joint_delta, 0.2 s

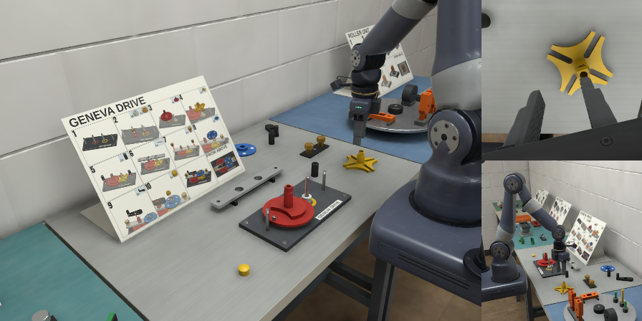R joints 25 22 114 0 44 -42, 349 -131 949, 0 1 -100, 29 -96 -1, 42. Torso joints 532. Base. Camera -114 807 1406, 63 -63 -46, -72 -69 -4

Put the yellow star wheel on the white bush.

R539541486491470459500 B500500500
